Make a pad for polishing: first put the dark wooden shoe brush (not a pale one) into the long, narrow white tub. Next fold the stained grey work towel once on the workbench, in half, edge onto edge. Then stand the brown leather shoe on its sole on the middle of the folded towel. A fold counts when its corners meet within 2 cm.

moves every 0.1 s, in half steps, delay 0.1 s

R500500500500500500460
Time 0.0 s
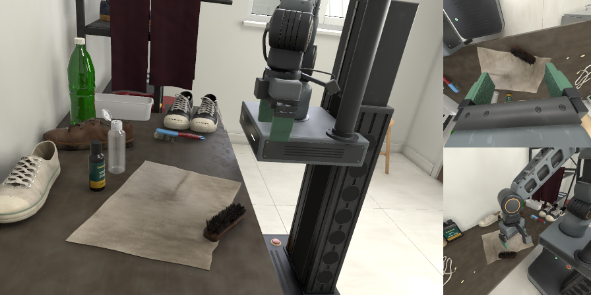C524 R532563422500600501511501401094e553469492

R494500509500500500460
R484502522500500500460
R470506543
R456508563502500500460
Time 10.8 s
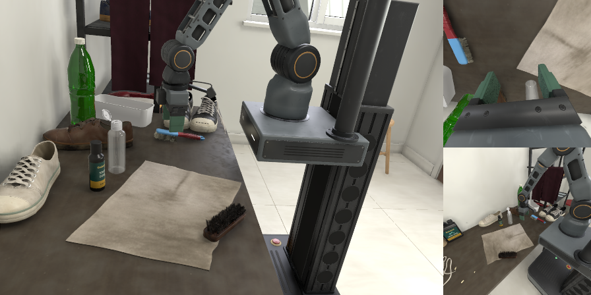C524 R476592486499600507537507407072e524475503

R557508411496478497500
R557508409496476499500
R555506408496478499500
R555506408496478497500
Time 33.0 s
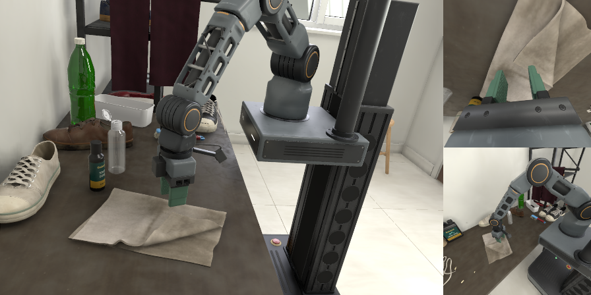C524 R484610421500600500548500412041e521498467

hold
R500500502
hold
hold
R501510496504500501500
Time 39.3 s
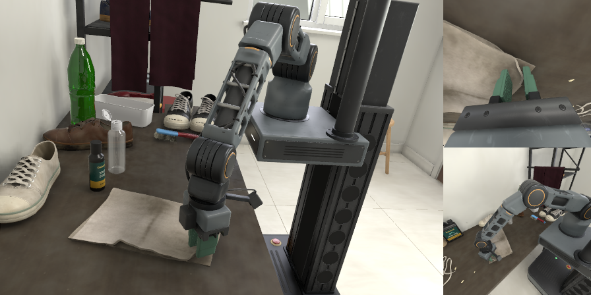C524 R502619391500600500549500413024e530515451

R518510467
R523510459
R521508463
R512508476
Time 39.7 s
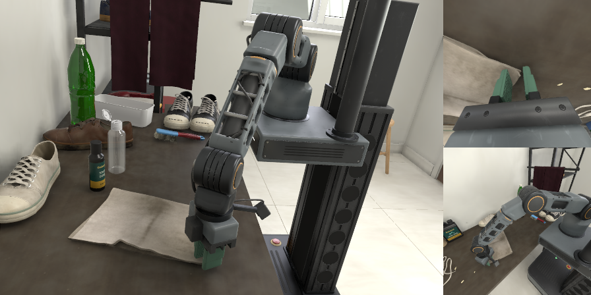C524 R506621384500600500549500413024e532520449

R503512492
R500508500
R500500500
R500488500
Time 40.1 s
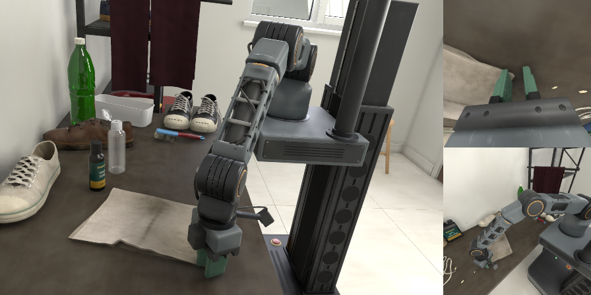C524 R506622382500600500549500413024e533524447

R499474504
R491460517
R485452530
R482454533
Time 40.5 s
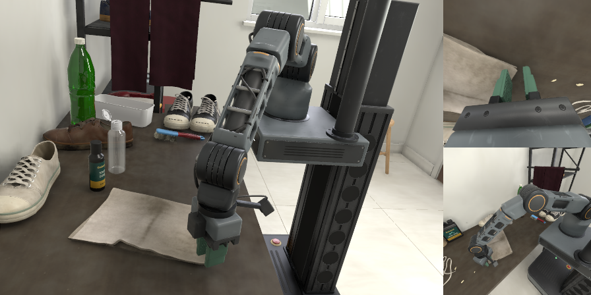C524 R505616385500600500549500413024e533519449

R485464528
R489478518
R494488511
hold
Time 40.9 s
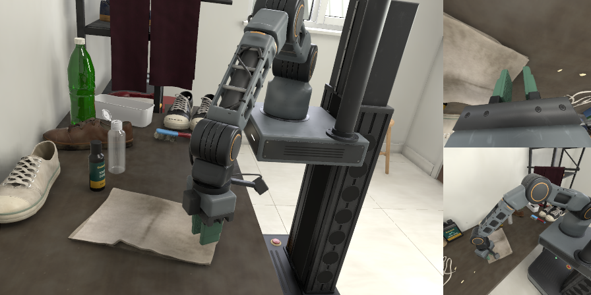C524 R502609390500600500549500413024e532510453

hold
hold
R495496517500500500540
R489490539500500500540
R483484564500502500540
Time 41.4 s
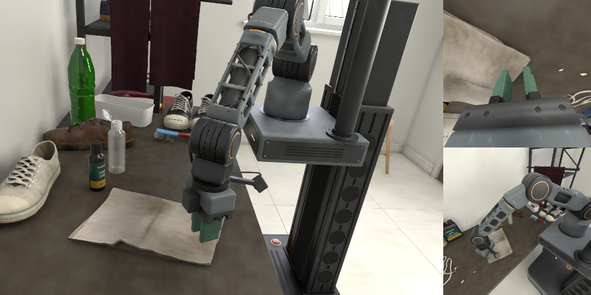C524 R502609391500600500549500413024e531508454

R477480583500504500540
R473476597500506500540
R472474603500506500540
R473476605500504500538
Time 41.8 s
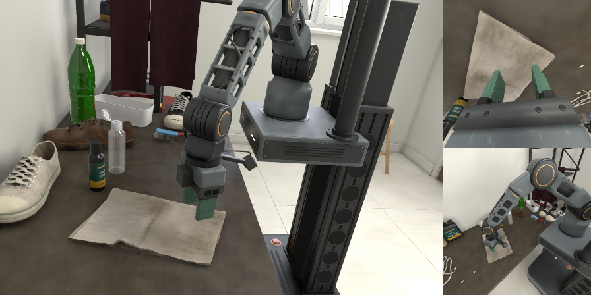C524 R497604408500600500547500411056e529497463

R471476605502504500500
R470476602502506500500
R468478602502506500500
R464480601502504500500
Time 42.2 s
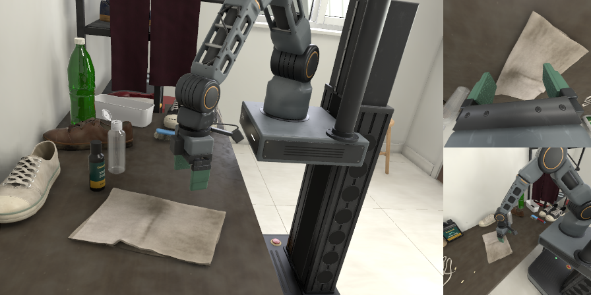C524 R491599430500600499543499410092e527486476

R462480601502504500500
R460480600500506500500
R458482600500506500500
R456484600502506500500
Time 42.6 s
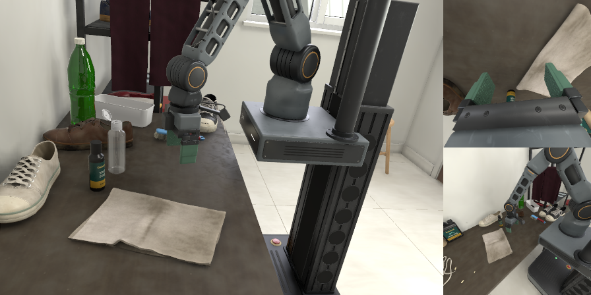C524 R483595452500600499540499408094e525479488

R454484597502504500500
R452486597502504500500
R448486596502504500500
R441488593502506500500
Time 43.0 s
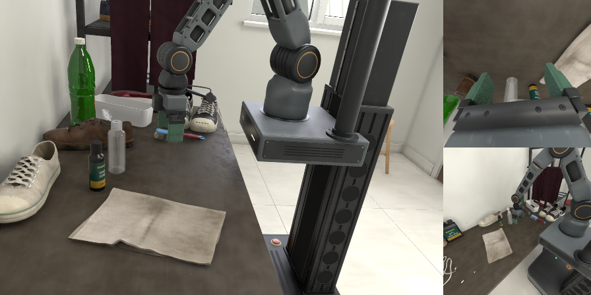C524 R473591474500600499536499407094e523476499

R433488590502506500500
R426490582502506500500
R418490573
R408492563502504502500
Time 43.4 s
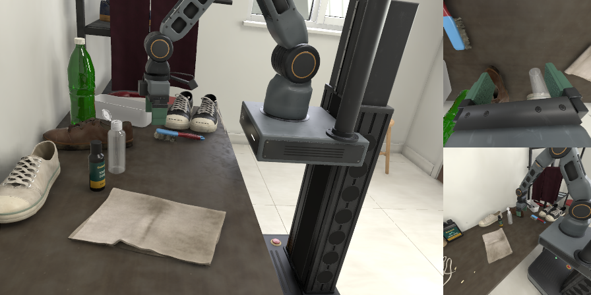C524 R459589493500600500532499405094e517477507

R401494553502506502500
R397496543500506500500
R396498534500506500500
R406500524
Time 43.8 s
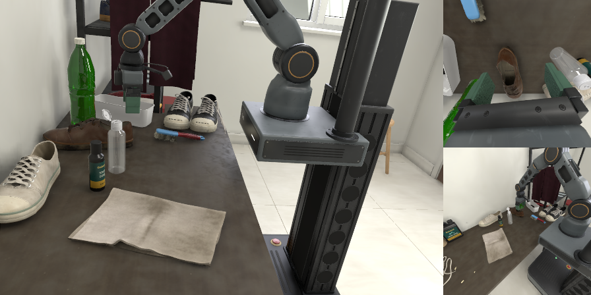C524 R439587505500600500529500404094e506485512

R422500517502504502500
R445500511
R469500505
R488500500500500500500
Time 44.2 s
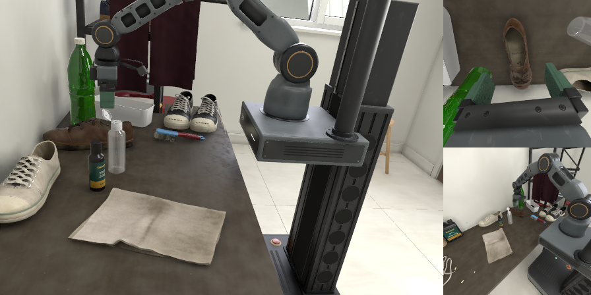C524 R422587509500600500526500403094e497496514

hold
R500500500
hold
R498502500
R492516499500502500500
